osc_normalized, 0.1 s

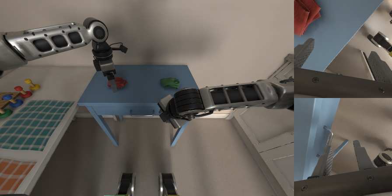R 361 -78 167, 37 12 -92, -74 -56 -37, 40. L 491 165 256, -1 0 -100, -91 -41 1, 106. Base. Head 0 48. Camera 119 0 557, 67 0 -74, 1 -100 0

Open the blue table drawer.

[0.016, 0.068, -0.050, 0.034, -0.045, -0.079, 0.34, 0.076, 0.010, -0.008, 0.000, -0.004, -0.110, -0.93, 0.000, 0.000, 0.000, 0.000, 0.000]
